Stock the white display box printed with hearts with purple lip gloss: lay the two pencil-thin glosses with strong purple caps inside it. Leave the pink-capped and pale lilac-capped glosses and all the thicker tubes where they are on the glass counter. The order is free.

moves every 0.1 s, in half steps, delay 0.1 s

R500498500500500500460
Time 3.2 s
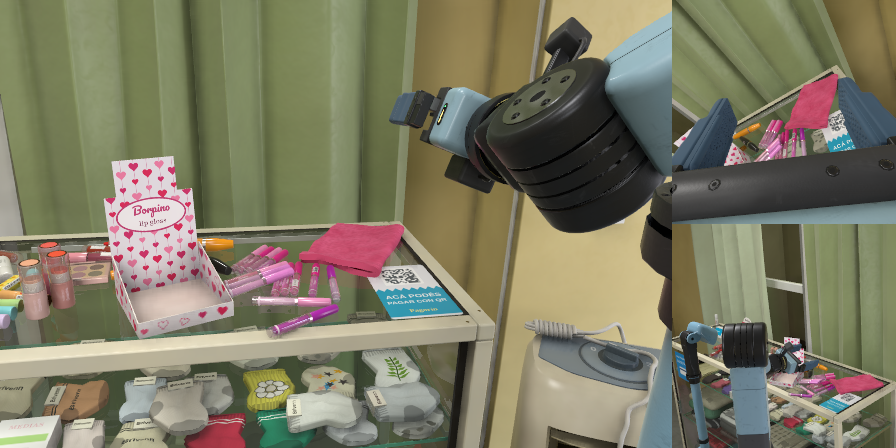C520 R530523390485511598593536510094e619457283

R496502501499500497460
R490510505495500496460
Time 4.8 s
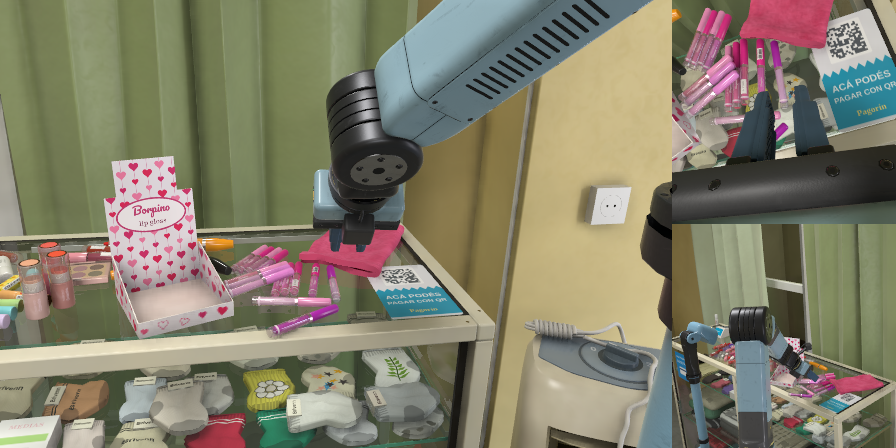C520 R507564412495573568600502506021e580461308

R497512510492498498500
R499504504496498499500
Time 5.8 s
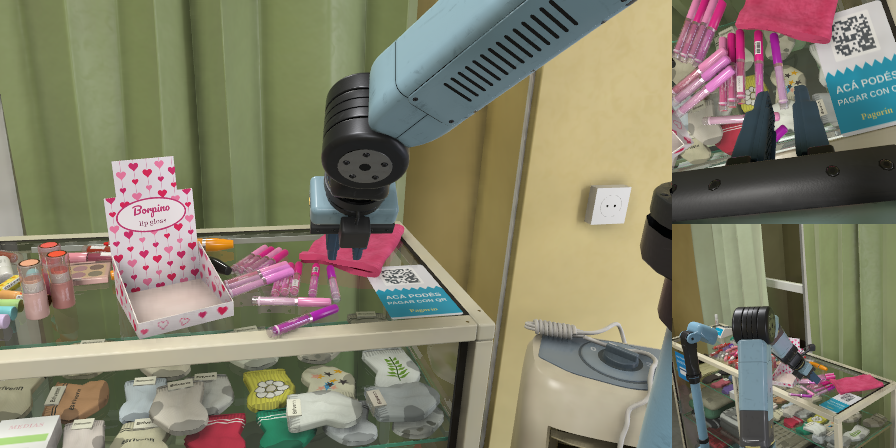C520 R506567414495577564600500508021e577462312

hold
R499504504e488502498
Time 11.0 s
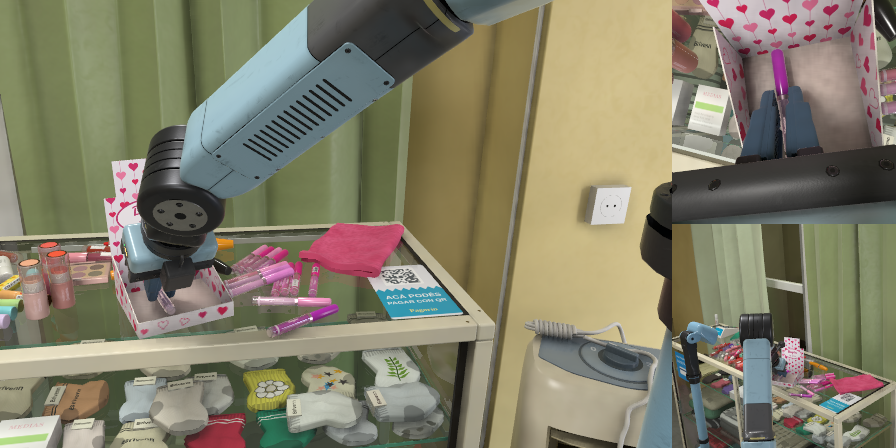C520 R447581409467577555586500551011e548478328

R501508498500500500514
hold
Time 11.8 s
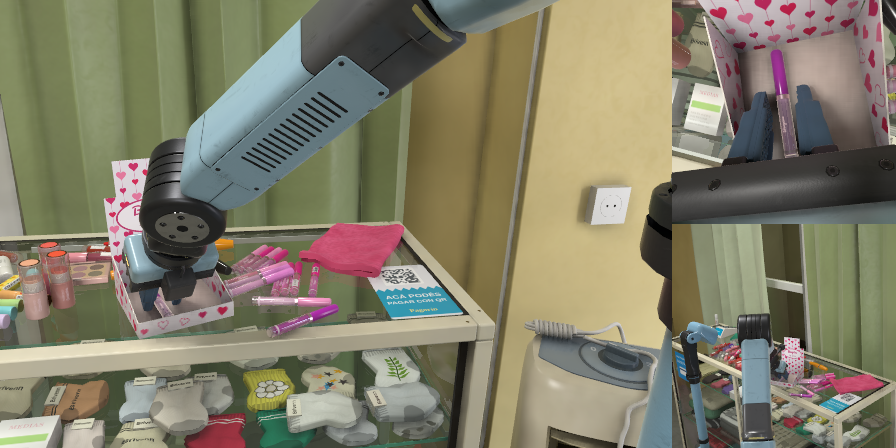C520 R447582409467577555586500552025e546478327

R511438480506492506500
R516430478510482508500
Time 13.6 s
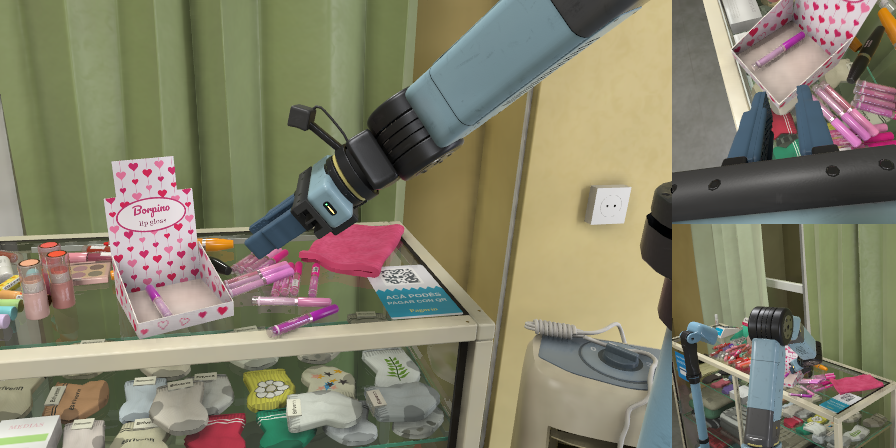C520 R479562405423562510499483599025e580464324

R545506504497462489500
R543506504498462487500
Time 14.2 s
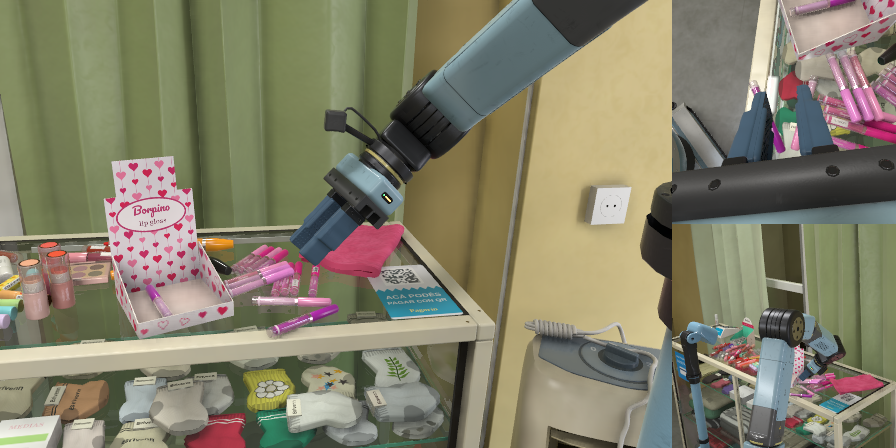C520 R494565406434572478458489590025e580468334

R535508503494470485500
R527506502495476488500
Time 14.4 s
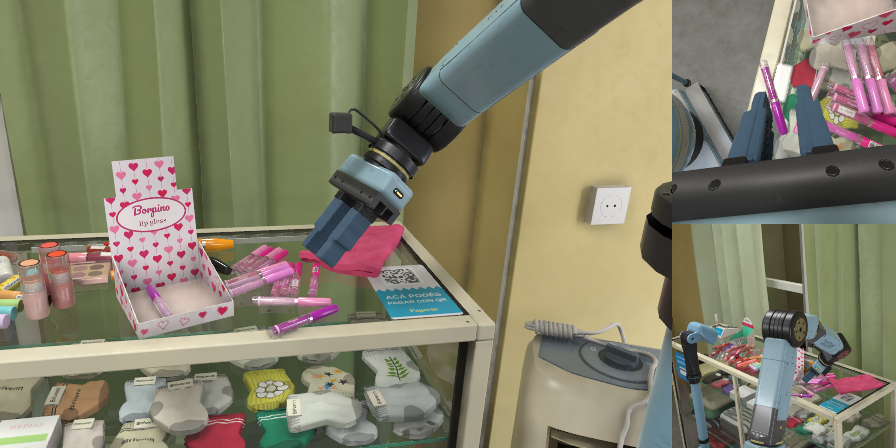C520 R498567407442575468447494584025e578470337

R521502500495484490500
R511500499496490492500
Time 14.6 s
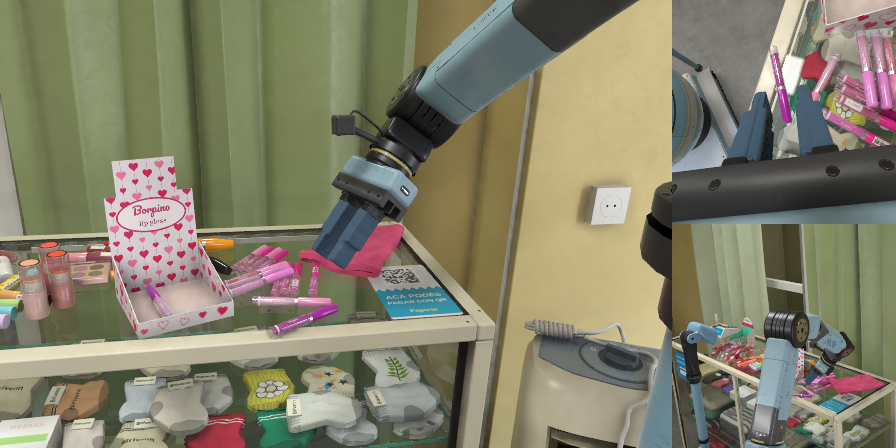C520 R501568407448577463440498580025e576471340

hold
hold
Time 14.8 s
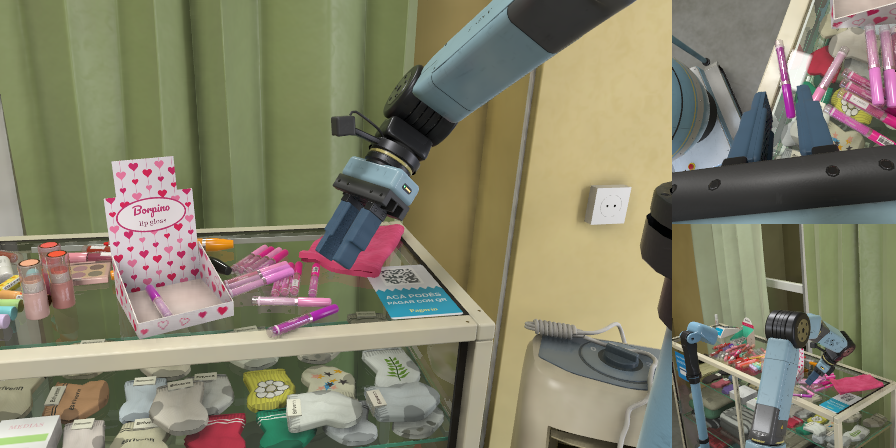C520 R502568407451577460438500578025e576472341

hold
hold
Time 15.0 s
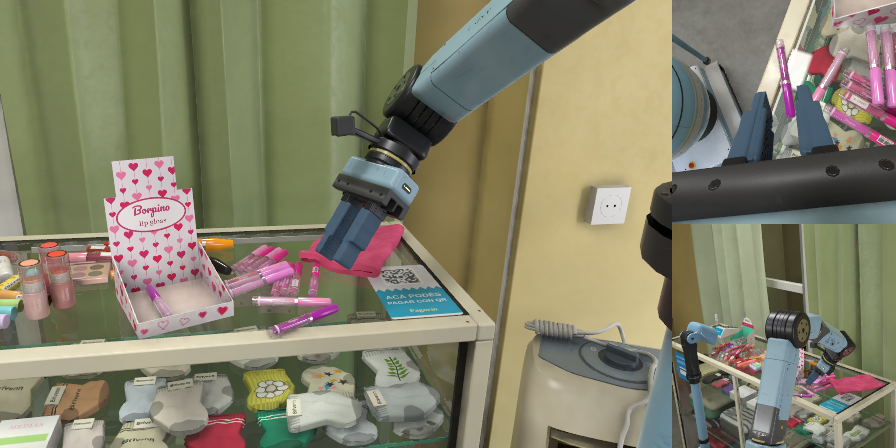C520 R502568407451577460437500578025e576472341

hold
R496496499
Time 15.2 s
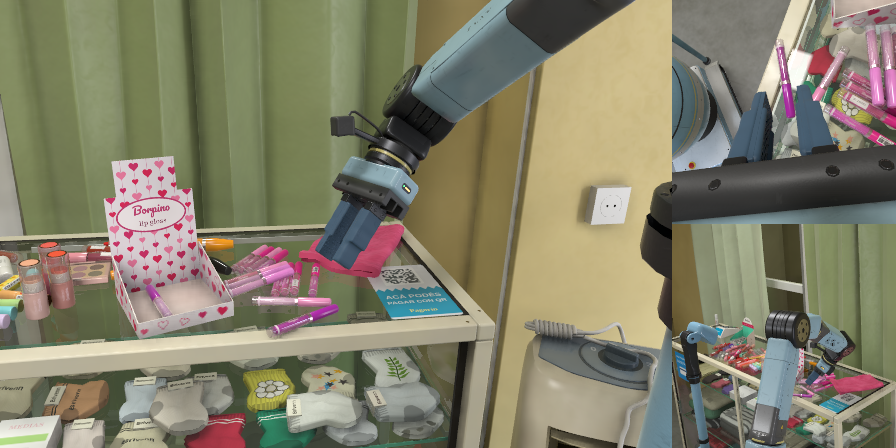C520 R502568407451577460438500578025e576472341

hold
hold
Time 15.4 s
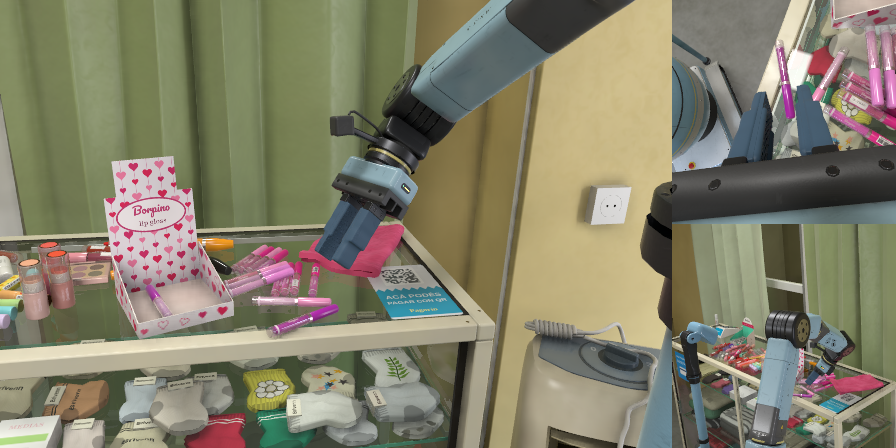C520 R502568407451577460438500578025e575472341

hold
R494508494
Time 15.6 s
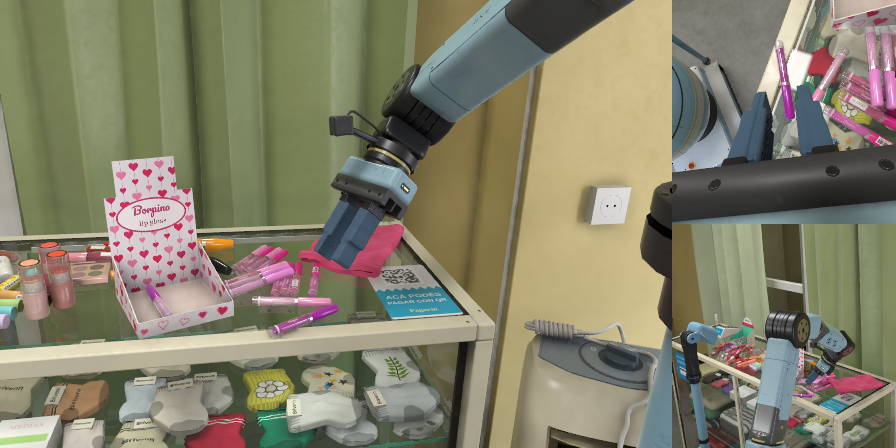C520 R502568407451577460438500578025e575472341

R485522487
R474542477
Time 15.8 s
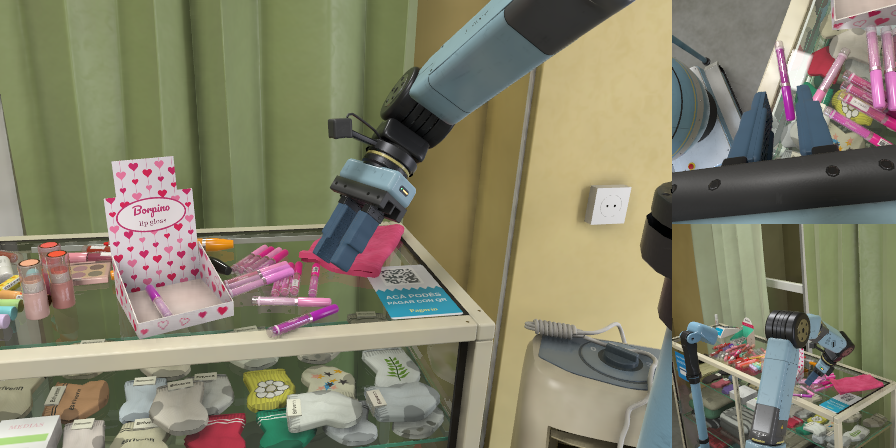C520 R501569406451577460438500578025e575472341

R466556470500498500500
R464556469
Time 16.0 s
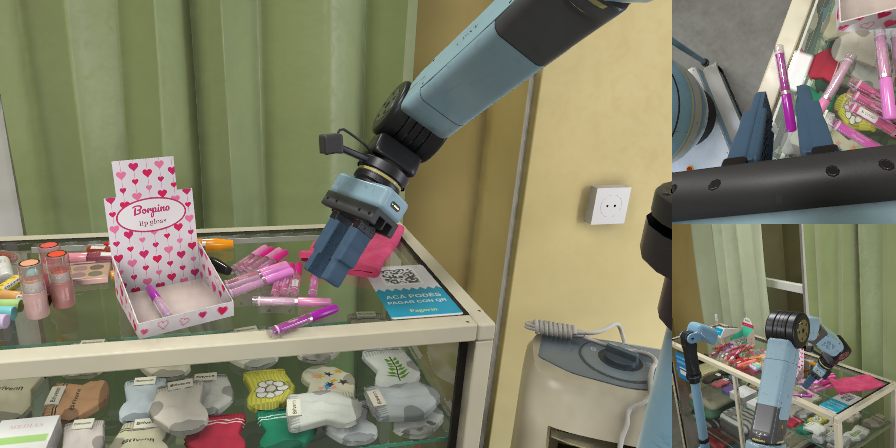C520 R498575403451577460437500578025e574473342

R469544473
R479530481
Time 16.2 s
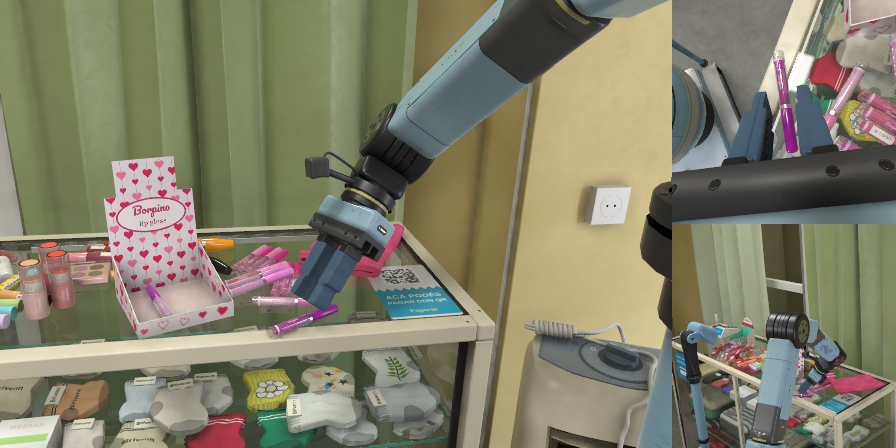C520 R494581400451577460437500577025e571475344

R489516490
R495504496
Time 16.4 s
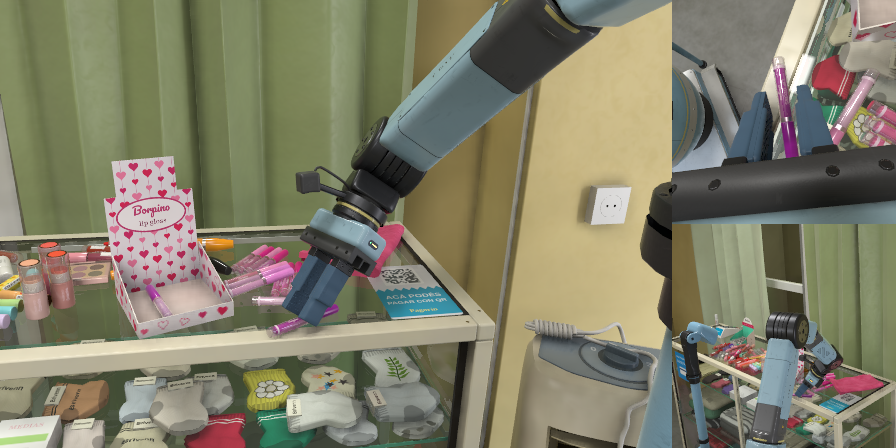C520 R492584399451577460437500577025e570475344

hold
R501498498
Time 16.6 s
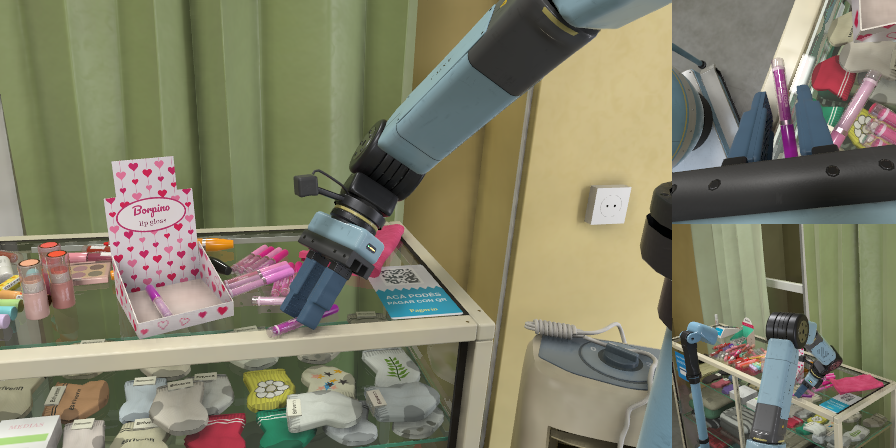C520 R492584398451577460437500578025e569476345

R501498498500500500475
hold
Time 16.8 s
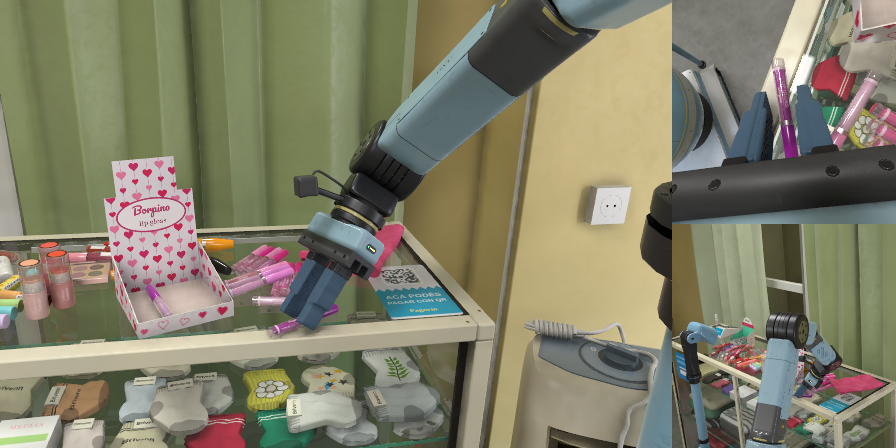C520 R492584398451577460437500578025e569476345

R500496500
hold
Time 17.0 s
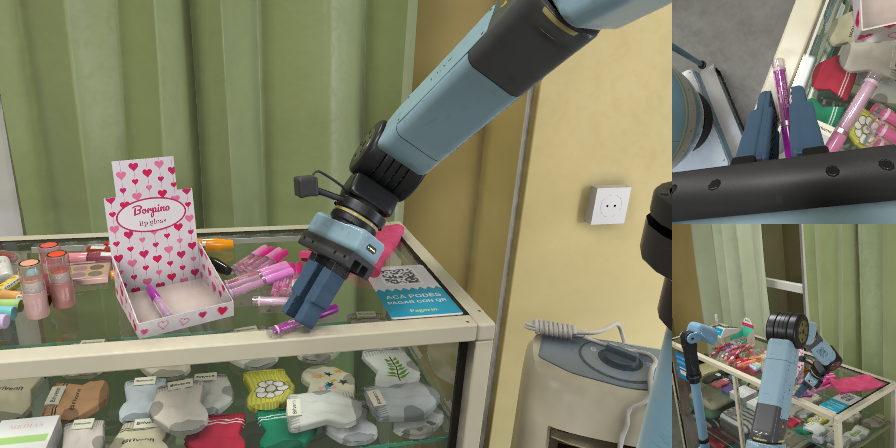C520 R492584398451577460437500578012e569476344

hold
hold
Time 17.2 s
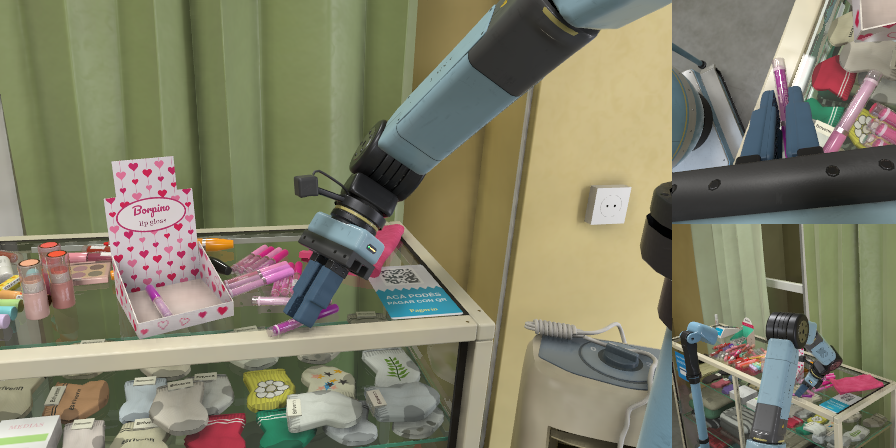C520 R492584398451577460437500578011e569476345

hold
hold
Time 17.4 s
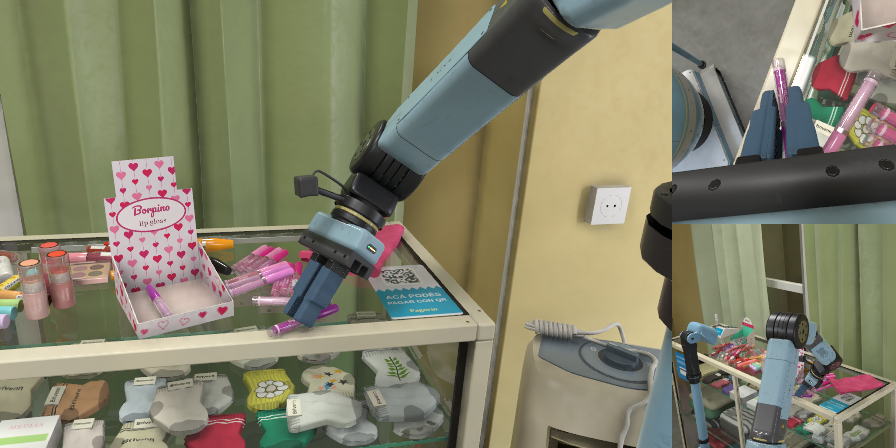C520 R492584398451577460437500578011e569476345

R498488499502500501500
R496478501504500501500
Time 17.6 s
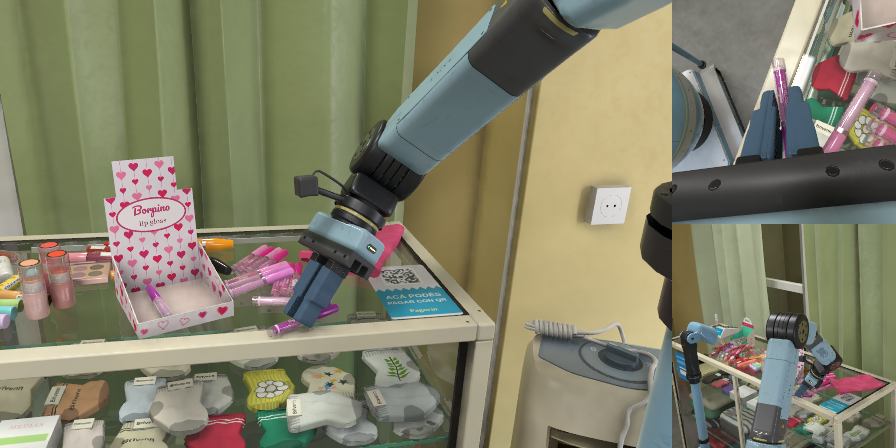C520 R492584398451577460437500578011e569476345

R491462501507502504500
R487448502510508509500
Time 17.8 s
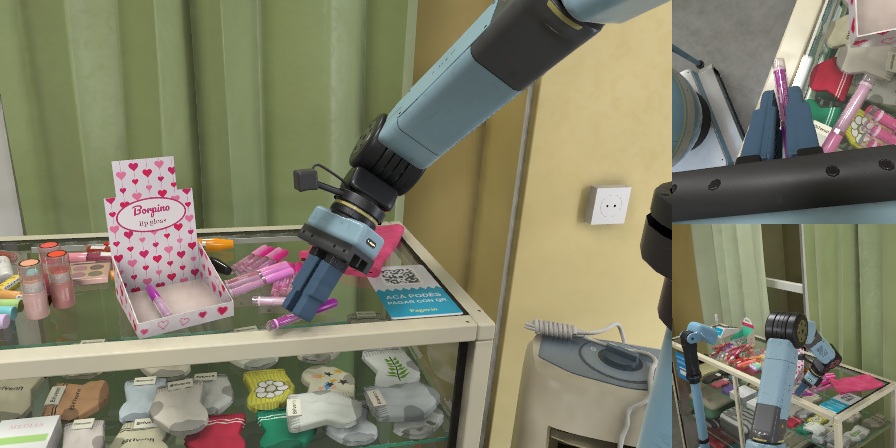C520 R491582398450578461437498578011e570475343

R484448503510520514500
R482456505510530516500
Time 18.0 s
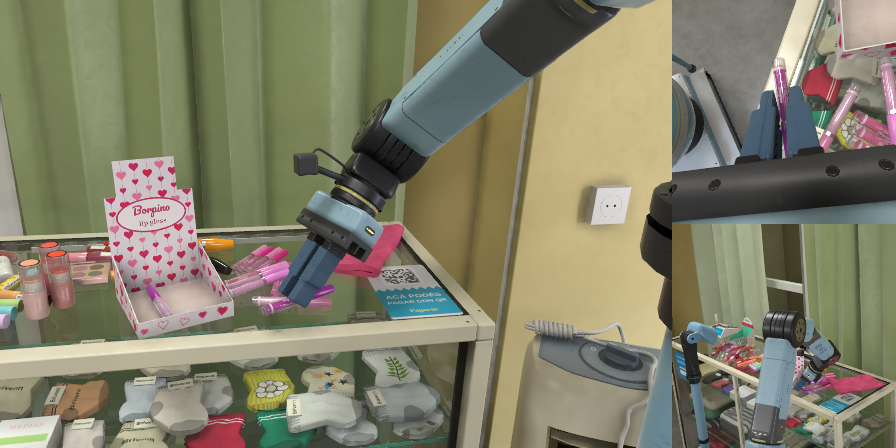C520 R490576399446577466440493580012e572473340

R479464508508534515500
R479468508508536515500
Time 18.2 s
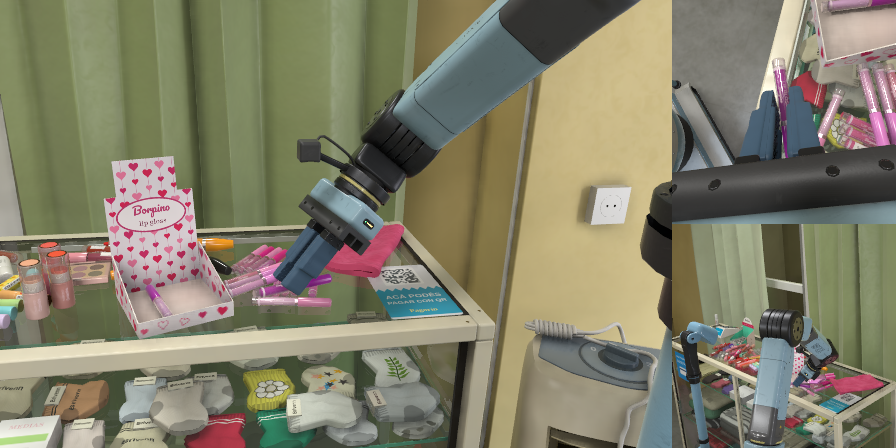C520 R488572399438575476451487586012e575470336

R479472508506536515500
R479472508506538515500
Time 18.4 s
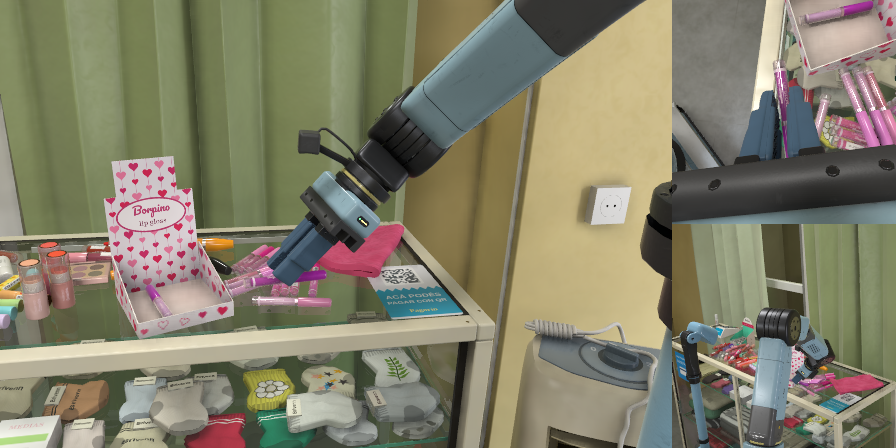C520 R485569400432572486463483591012e577468332

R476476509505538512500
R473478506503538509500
